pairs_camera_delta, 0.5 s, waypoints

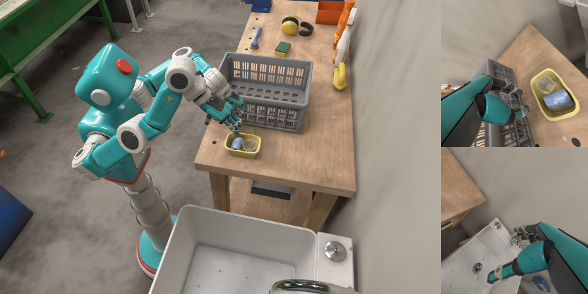R 5 -54 684, 5 64 77, 97 16 -19, 63, tips 10 -8 81, 14 69 82, 3 70 83, -8 70 80, -19 69 68. L 53 -120 1030, -4 64 77, -100 3 -7, 15, tips 10 -18 82, 16 -43 83, 4 -43 83, -7 -27 44, -14 -26 40. Camera 1802, -5 -63 -77

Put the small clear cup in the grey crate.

R: position x=+0 y=+0 z=+0 | L: position x=+37 y=+82 z=+61 rotation rx=-0.6 ry=-6.8 rz=-4.8 grip=-1 thumb thumb_x=+0 thumb_y=+0 thumb_z=+0 index index_x=+0 index_y=+0 index_z=+0 middle middle_x=+0 middle_y=-1 middle_z=+0 ring ring_x=+0 ring_y=+0 ring_z=+0 little little_x=+0 little_y=+0 little_z=+0
